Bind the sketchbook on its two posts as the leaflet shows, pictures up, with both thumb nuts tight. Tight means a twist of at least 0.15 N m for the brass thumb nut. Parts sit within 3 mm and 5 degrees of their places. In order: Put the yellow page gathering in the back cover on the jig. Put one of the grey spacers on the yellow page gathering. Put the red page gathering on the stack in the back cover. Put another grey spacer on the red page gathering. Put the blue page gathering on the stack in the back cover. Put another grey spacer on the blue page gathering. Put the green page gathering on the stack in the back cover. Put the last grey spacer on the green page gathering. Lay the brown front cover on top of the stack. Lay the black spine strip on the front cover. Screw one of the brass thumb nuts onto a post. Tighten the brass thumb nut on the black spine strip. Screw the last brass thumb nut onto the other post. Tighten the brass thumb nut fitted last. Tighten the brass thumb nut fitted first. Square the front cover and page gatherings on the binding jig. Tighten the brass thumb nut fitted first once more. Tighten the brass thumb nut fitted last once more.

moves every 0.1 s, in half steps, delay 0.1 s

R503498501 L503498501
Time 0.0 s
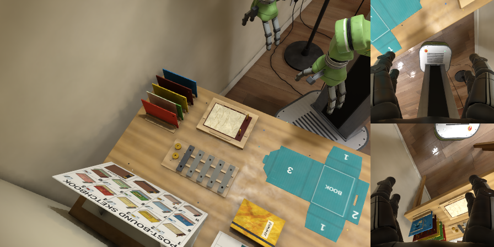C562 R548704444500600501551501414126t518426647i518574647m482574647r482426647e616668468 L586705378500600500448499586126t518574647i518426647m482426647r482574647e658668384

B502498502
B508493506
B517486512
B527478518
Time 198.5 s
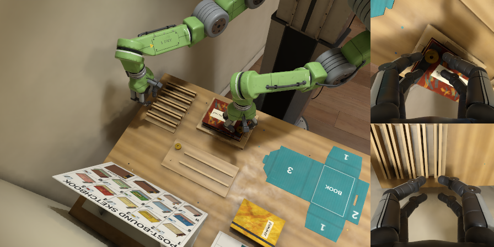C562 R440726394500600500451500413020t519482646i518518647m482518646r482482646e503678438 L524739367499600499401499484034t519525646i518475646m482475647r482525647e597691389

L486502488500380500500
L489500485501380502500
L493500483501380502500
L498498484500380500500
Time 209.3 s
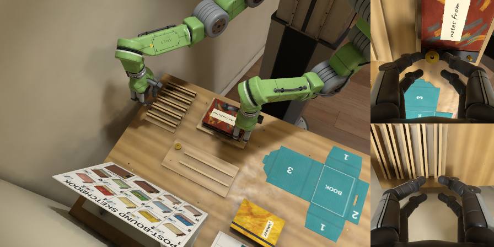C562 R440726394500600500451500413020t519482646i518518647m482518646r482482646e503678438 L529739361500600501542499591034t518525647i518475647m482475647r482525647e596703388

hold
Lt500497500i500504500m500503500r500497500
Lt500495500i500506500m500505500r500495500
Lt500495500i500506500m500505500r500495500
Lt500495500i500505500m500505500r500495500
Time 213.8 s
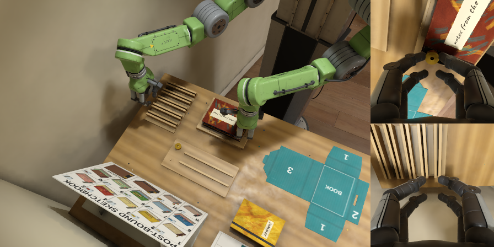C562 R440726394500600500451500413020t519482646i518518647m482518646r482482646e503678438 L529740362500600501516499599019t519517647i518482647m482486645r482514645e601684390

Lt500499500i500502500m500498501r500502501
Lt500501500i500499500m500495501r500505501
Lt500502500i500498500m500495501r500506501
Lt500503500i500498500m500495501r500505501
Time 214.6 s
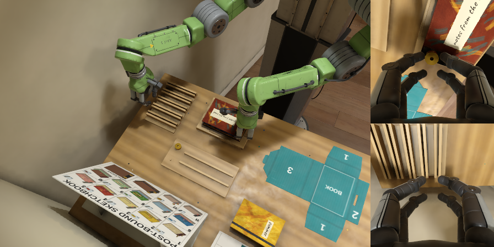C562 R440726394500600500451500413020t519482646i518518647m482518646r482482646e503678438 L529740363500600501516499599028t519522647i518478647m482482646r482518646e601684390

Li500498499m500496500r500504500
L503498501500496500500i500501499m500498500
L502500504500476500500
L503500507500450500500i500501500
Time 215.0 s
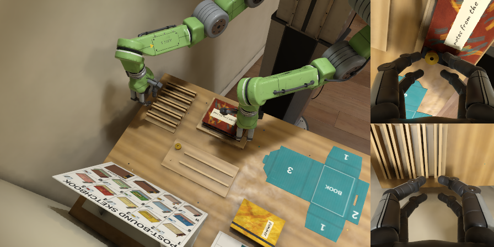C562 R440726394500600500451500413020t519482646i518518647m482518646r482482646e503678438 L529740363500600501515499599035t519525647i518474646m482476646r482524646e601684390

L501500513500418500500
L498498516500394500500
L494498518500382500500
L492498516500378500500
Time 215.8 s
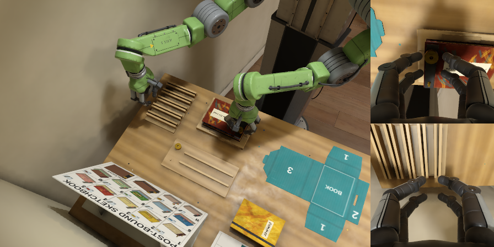C562 R440726394500600500451500413020t519482646i518518647m482518646r482482646e503678438 L526740367499600500406499534034t519525647i518475646m482476646r482525646e599691390

L484498498500378500500
L485498495500380500500
L485500491500380500500
L488500486500378500500
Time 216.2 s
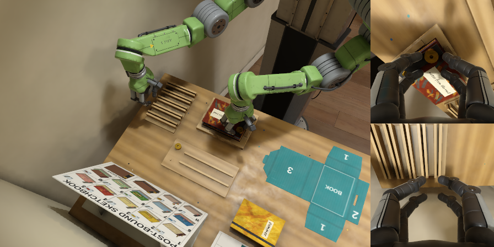C562 R440726394500600500451500413020t519482646i518518647m482518646r482482646e503678438 L523739366500600499413499451034t519525647i518475646m482476646r482525646e594695389

L493500483500378500500
L497498482500378500500
L499498483500380500500
L501498482498380501500e493506494
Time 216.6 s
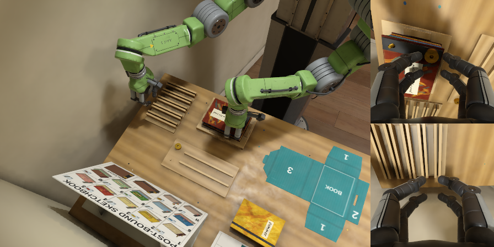C562 R440726394500600500451500413020t519482646i518518647m482518646r482482646e503678438 L521740363500600500480500402034t519525647i518475646m482476646r482525646e591699387

L508498482500378500500
Re499502498 L513498484500378500500e506498498
L517500489500380500500
L518498490500380500500
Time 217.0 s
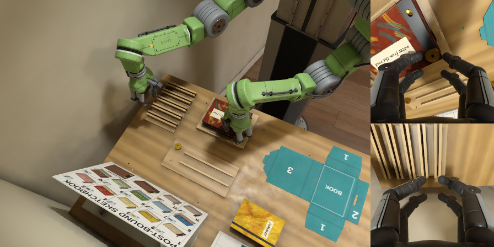C562 R440726394500600500451500413020t519482646i518518647m482518646r482482646e503678438 L522739360501600500561499421034t519525647i518475646m482476646r482525646e590700386

L519498494500378500500
L521498498500378500500
L520500502500378500500
L519500505500380500500
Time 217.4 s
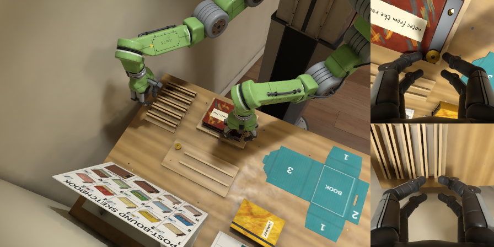C562 R440726394500600500451500413020t519482646i518518647m482518646r482482646e503678438 L525739359501600500600499494034t519525647i518475646m482476646r482525646e592703387

L516500508500380500500
L518502512500382500500
L514500512500402500500
L511500511500428500500
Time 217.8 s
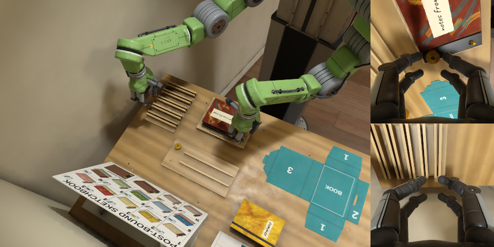C562 R440726394500600500451500413020t519482646i518518647m482518646r482482646e503678438 L528739360500600501570500571034t519525647i518475646m482476646r482525646e595705388

L505500507500462500500
L503500503500486500500
hold
hold
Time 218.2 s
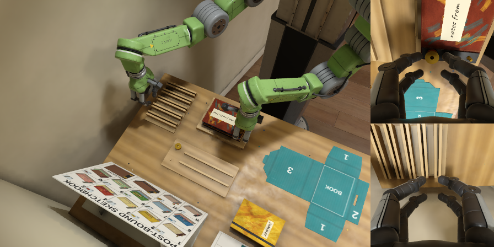C562 R440726394500600500451500413020t519482646i518518647m482518646r482482646e503678438 L529740361500600500543500590034t519525647i518475646m482476646r482525646e596705388

Lt500497500i500502500m500502500r500498500
Lt500495500i500505500m500504500r500496500
Lt500495500r500496500
Lt500495500i500505500m500504500r500496500
Li500505500m500504500r500496500
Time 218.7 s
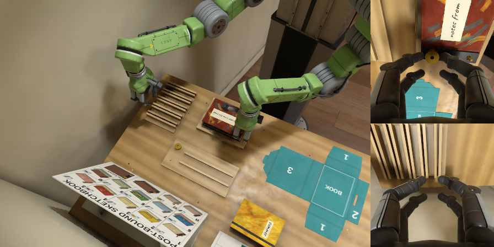C562 R440726394500600500451500413020t519482646i518518647m482518646r482482646e503678438 L529740361500600501543500590026t519521647i518478646m482479646r482522646e596705388

Lt500497499i500504499m500503499r500496499
Lt500491496i500512495m500511496r500489496
Lt500486494i500520492m500518493r500482493
L500498500500504500500t500486494i500520491m500516493r500484493
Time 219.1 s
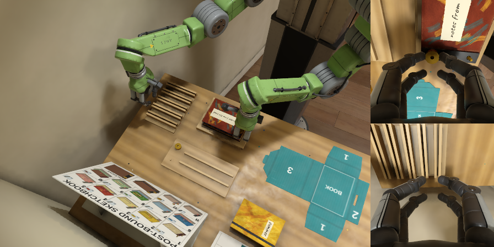C562 R440726394500600500451500413020t519482646i518518647m482518646r482482646e503678438 L529740361500600501543499590021t519518646i518481646m482484645r482516645e596705388

Re499502498 L499498498500522500500t500485495i500521492m500510496r500489496e500490500
L498498494500546500500t500489496i500516495m500502500r500498500
L496498491500576500500t500494499i500508498m500495503r500504503
L492498490501598502500t499495499i500506499m500494503r500507503
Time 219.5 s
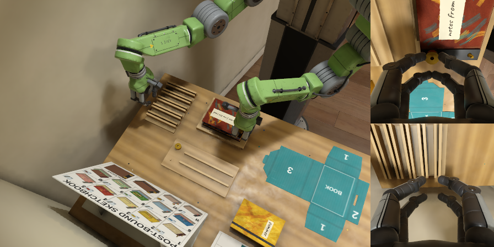C562 R440726394500600500451500413020t519482646i518518647m482518646r482482646e503679438 L529740361500600501556499583019t519517646i518482646m482494642r482506642e596703388

L487498490501610502500t499495498i500505498m500494502
L486500493500612500500t500496498i500505498m500496501r500505501
L485500495498614501500i500504499m500497501
L483500501498614501500
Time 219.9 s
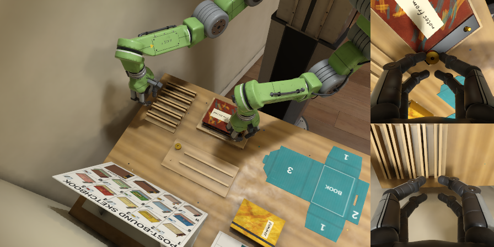C562 R440726394500600500451500413020t519482646i518518647m482518646r482482646e503679438 L527740359501600501597499524020t519518647i518482646m482487645r482513645e594701387

L482500503500612500500t499492498i500508498m500503499r500497499
L483500507500612500500t499489496i500511496m500507497r500493497
L485498511501614502500m500507497r500493497
L488498514501614502500t500490497i500509497m500503499r500496499
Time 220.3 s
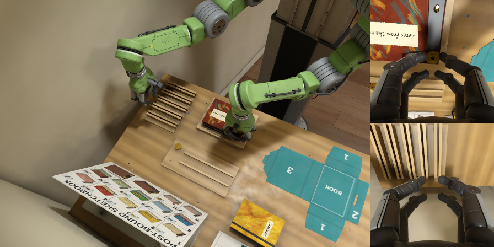C562 R440726394500600500451500413020t519482646i518518647m482518646r482482646e503679438 L523740359501600500585499447019t519518647i518483646m482489644r482511644e592698387

L489498515501612502500t500491497i500508497m500499500r500501500
L492498516498612501500t500492498i500507498m500497502r500503502
L497498519498614501500t499494498i500506498m500496502r500504502
L501498519500614500500t499495499i500504499m500496502r500504502
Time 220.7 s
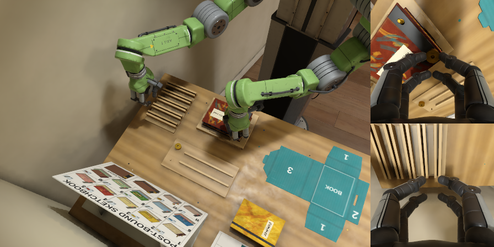C562 R440726394500600500451500413020t519482646i518518647m482518646r482482646e503679438 L521740362501600499521499402019t519517647i518483646m482491643r482509643e591695387

L504500520500614500500t499497499i500504499m500496501r500504501
L508502518500612500500i500503499m500496501r500504501
L513502516500612500500t500498499i500503499m500496501r500504501
L515500511500614500500i500502499r500503501
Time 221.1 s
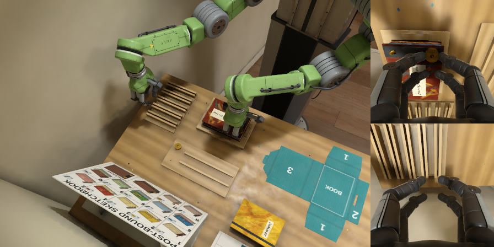C562 R440726394500600500451500413020t519482646i518518647m482518646r482482646e503679438 L521740365500600499444499417020t518517647i518481647m482486645r482514645e593692388

L518500508500614500500t500497499i500504499m500499500r500501500
L519500505500612500500t500495499i500508498m500504499r500496499
L520498500500612500500t500494498i500511497m500506498r500494498
L520498496500614500500m500506498
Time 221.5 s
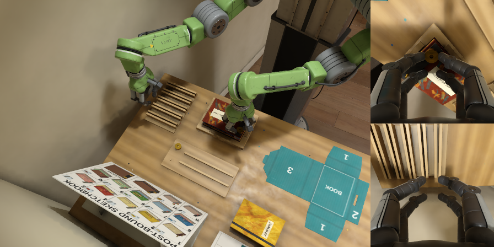C562 R440726394500600500451500413020t519482646i518518647m482518646r482482646e503679438 L524740367500600499402499482020t518516646i518481646m482485645r482515645e597689389

L519498494500614500500t500496498i500508497m500501499r500499499
L518498492500614500500t500497499i500506498m500498501r500502501
L517498489500614500500t500498500i500505499m500496502r500504502
L514498486500614500500t500498499i500504499m500496501e507494501
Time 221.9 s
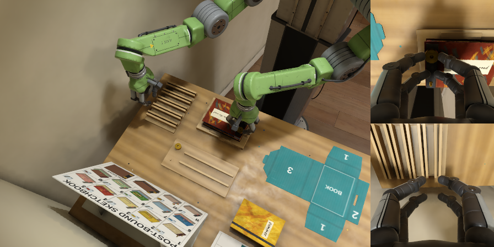C562 R440726394500600500451500413020t519482646i518518647m482518646r482482646e503679438 L528740367499600500419500558019t518516646i518481646m482489644r482511644e601685390

L509500485500612500500m500497501r500503501e503504501
L506500484500608500500i500503499m500497500
L503498486500592500500i500504499m500499500
L501498491500568500500t500495499i500508498m500503499r500497499
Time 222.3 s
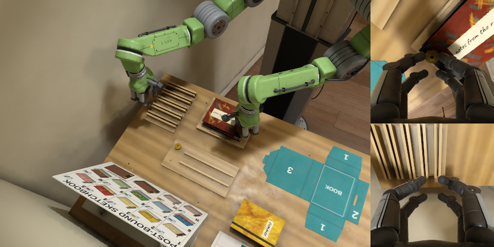C562 R440726394500600500451500413020t519482646i518518647m482518646r482482646e503679438 L530740364499600501484499599020t518517646i518481647m482485645r482515646e602684391

L500498496500538500500t500492498i500511497m500507498r500493498
Lt500493498i500510497r500495498
Li500509497m500503499
Lt500497498i500505498m500496501r500504501
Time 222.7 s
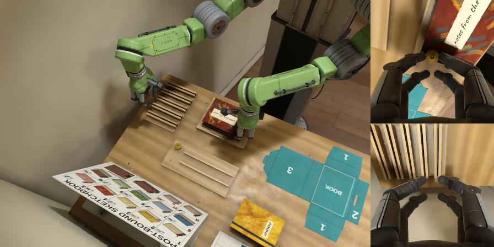C562 R440726394500600500451500413020t519482646i518518647m482518646r482482646e503679438 L530740362500600501516499599019t518517647i518482647m482489644r482510644e601682391

Lt500497499i500503499m500497501r500503501
Lt500499499i500501499m500499500r500501500
Lt500500501i500500501m500502499r500498499
Lt500501500i500499500m500501499r500499499
Lt500502500i500499500m500499500r500501500
Lt500503499i500498499m500498500r500503500
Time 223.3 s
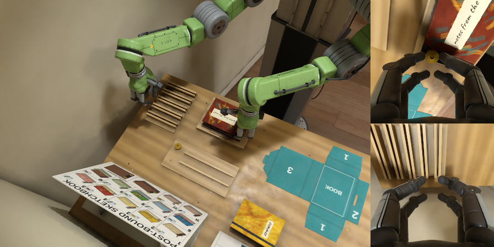C562 R440726394500600500451500413020t519482646i518518647m482518646r482482646e503679438 L530740362500600501516499599023t518518647i518480647m482489644r482511644e601682391

Lt500505500i500495500m500493501r500507501
Lt500505500i500494500m500490502r500510502
Li500497500m500490502r500509502
Lt500502500m500493502r500507502
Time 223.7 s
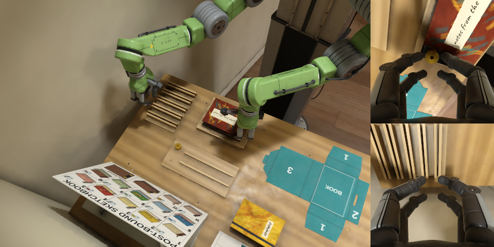C562 R440726394500600500451500413020t519482646i518518647m482518646r482482646e503679438 L530740362500600501516499599033t518524647i518475647m482481645r482519645e601682391

L503500501500496500500r500504501
L502500504500476500500
L501500508500450500500m500499500
L500498515500418500500m500499500
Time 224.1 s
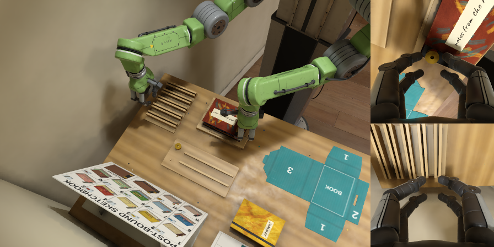C562 R440726394500600500451500413020t519482646i518518647m482518646r482482646e503679438 L530740363500600501505499600034t518525647i518475647m482476646r482524647e601683391

L497498519498394501500
L494498518498382501500
L491500515500380500500
L486500512501378502500
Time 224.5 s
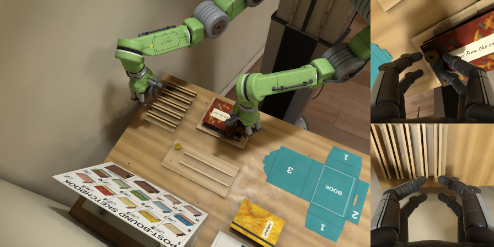C562 R440726394500600500451500413020t519482646i518518647m482518646r482482646e503679438 L529740366499600500436500577034t518525647i518475647m482475646r482524647e601686391

L485500511501378502500
L483498507500378500500
L483498501500378500500
L481500497500378500500
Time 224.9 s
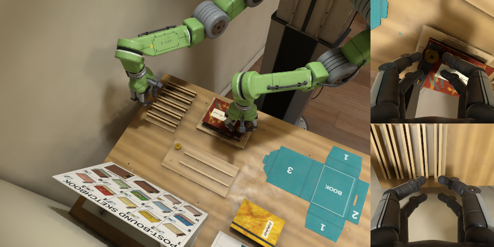C562 R440726394500600500451500413020t519482646i518518647m482518646r482482646e503679438 L525740367499600499400499502034t518525647i518475647m482475646r482524647e598691390

L484500494500380500500
L485498491501380502500
L485498491501378502500
L485498495503378501500i500505499
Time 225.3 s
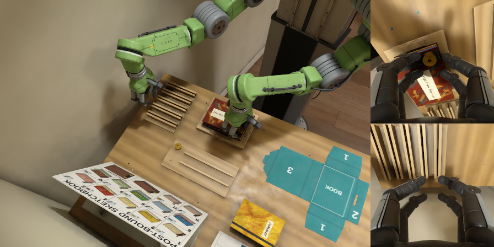C562 R440726394500600500451500413020t519482646i518518647m482518646r482482646e503679438 L523740364500600498432499426038t518525647i518471647m482475646r482524647e594695388

R496502506500500500500 L481496497502376504500i500506499
R490504508 L475496497500374504500i500505500
L485502491498374501500i500501501
L502498484500376500500i500499501
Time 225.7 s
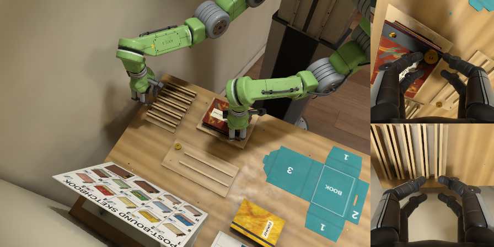C562 R440726395500600501451500413020t519482646i518518647m482518646r482482646e503679438 L521740362501600499511499401033t518525647i518476646m482475646r482525647e590698387

L518498482501378502500e504508498
L524498484501378502500i500499500
L526500489501378502500e512504502
Re497500499 L519500494500378500500e512498504
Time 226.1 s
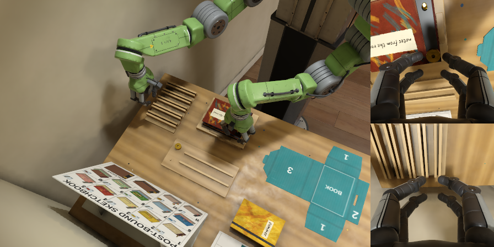C562 R440726394500600501451501413020t519482646i518518647m482518646r482482646e503679438 L523740359501600500583500444034t518525647i518475647m482475646r482525647e591701386

L517500499500378500500
L517500504500378500500
L519502505500378500500
L520502507500380500500
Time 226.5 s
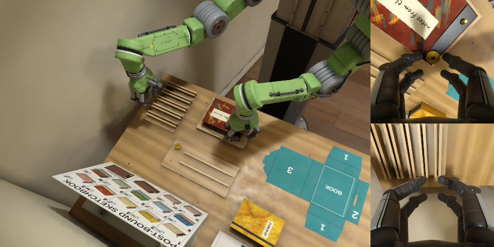C562 R440726394500600501451501413020t519482646i518518647m482518646r482482646e503679438 L526740359500600500596500527034t518525647i518475647m482475646r482525647e594702387

L519500509500384500500
L512500512502402499500
L502500516503426501500t502497499
L494498516501460502500
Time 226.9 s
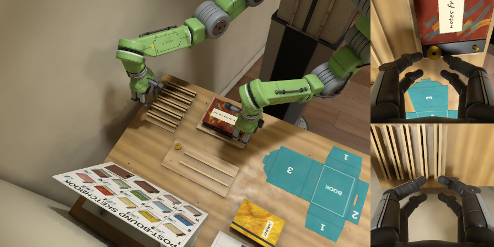C562 R441726394500600501451501413020t519482646i518518647m482518646r482482646e503679438 L531740359501600500553499585035t515527647i518475647m482475646r482525647e596705388

L488498514501484502500
hold
Lt505499500
Lt506499500
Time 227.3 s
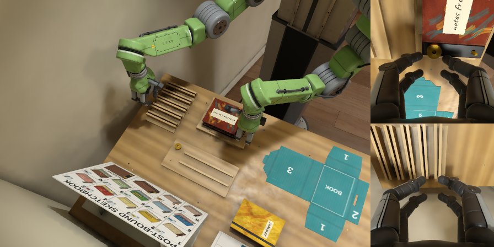C562 R441726394500600501451501413020t519482646i518518647m482518646r482482646e503679438 L532740360501600500544499590034t514525646i518475647m482475646r482525647e597705388

L485496511501500502500t507499500
L484496509501506502500
L486494508501514502500t507499500
L487494505501520502500t507498500
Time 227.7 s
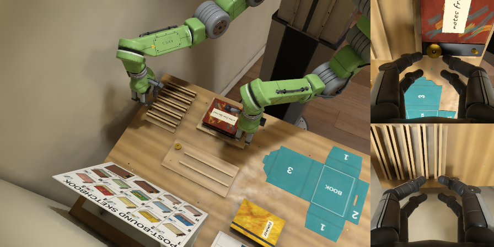C562 R441726394500600501451501413020t519482646i518518647m482518646r482482646e503679438 L532740359501600500548499588034t516525646i518475647m482475646r482525647e596705388

L489492505501524502500
L489492505502526504500t507498499
L488490503502528504500
L490490502501528502500
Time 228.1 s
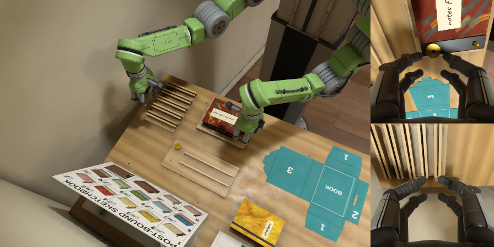C562 R440726394500600501451501413020t519482646i518518647m482518646r482482646e502679438 L531739359501600501563499577034t520526647i518475647m482475646r482525647e596704388

L487490505501528502500
L486492508501528502500t502497499
L486492508501528502500t501497500
L488492507501528502500t500497500
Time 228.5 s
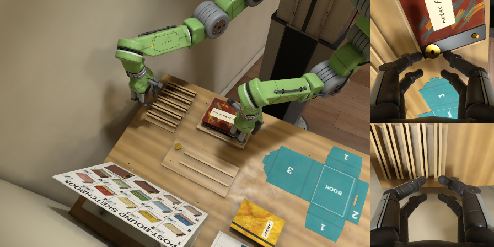C562 R440726394500600501451501413020t519482646i518518647m482518646r482482646e503679438 L529738359501600501577499563034t522525646i518475647m482475646r482525647e595702388

L490492506501522502500
L493494505500514500500t499497499
hold
Lt499497499
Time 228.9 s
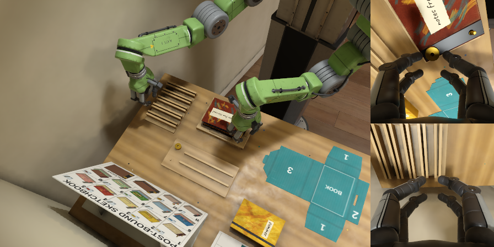C562 R440726394500600501451501413020t519482646i518518647m482518646r482482646e503679438 L528737359501600500585499553033t521524647i518475647m482475646r482525647e594701387

L501498502t498501500
Lt497502501e513466505
hold
hold
hold
